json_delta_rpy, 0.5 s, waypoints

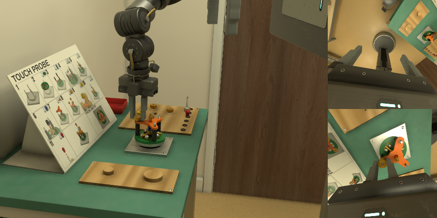R 463 -327 94, 0 0 -100, -86 50 0, 24. L 365 128 452, 0 0 -100, 0 -100 0, 110. Camera 638 967 592, -18 -92 -34, -98 18 3

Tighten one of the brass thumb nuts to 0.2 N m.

{"right": {"position": {"x": 0.3, "y": -0.2, "z": -0.2}, "rotation": {"roll": 0.0, "pitch": 0.0, "yaw": -1.8}, "grip": 0.36}, "left": {"position": {"x": 0.1, "y": -0.3, "z": 0.0}}}
